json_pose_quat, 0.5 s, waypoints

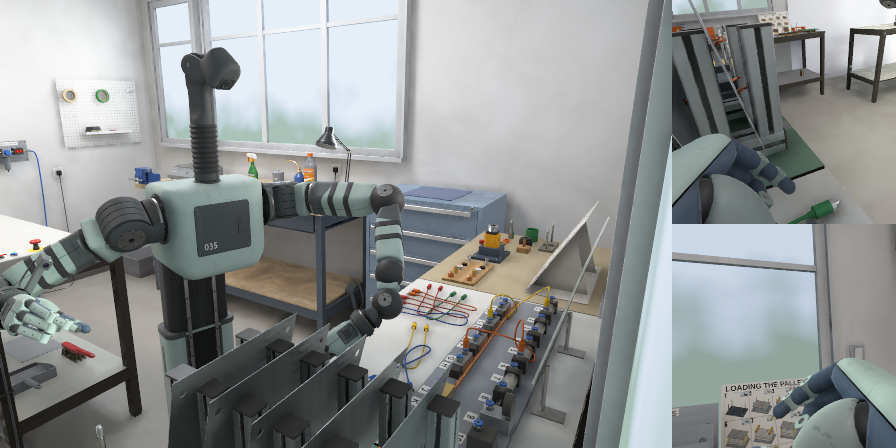R 448 -387 320, 57 72 -41, 81 -38 46, 17, tips 13 19 105, 13 60 105, 5 37 62, -8 34 55. L 390 81 79, -65 -22 -73, -30 95 -3, 16, tips 13 -19 105, 13 -60 106, 5 -36 62, -8 -34 56. Base. Camera 1168 -483 632, -75 61 -25, 63 78 -1
{"right": {"position": [0.448, -0.387, 0.320], "rotation": [0.102, -0.634, -0.550, -0.535], "gripper": 0.017, "thumb": [0.013, 0.019, 0.105], "index": [0.013, 0.060, 0.105], "middle": [0.005, 0.037, 0.062], "ring": [-0.008, 0.034, 0.055]}, "left": {"position": [0.390, 0.081, 0.079], "rotation": [0.363, 0.136, -0.919, 0.068], "gripper": 0.016, "thumb": [0.013, -0.019, 0.105], "index": [0.013, -0.060, 0.106], "middle": [0.005, -0.036, 0.062], "ring": [-0.008, -0.034, 0.056]}, "base": [0.000, 0.000, 0.000]}

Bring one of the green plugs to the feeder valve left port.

{"right": {"thumb": [0.012, 0.019, 0.104], "middle": [0.005, 0.036, 0.062], "ring": [-0.008, 0.034, 0.054]}, "left": {"position": [0.360, 0.075, 0.050], "rotation": [0.363, 0.139, -0.918, 0.073], "gripper": 0.001, "thumb": [0.013, -0.027, 0.103], "index": [0.013, -0.050, 0.104], "middle": [0.005, -0.036, 0.061], "ring": [-0.008, -0.034, 0.055]}}
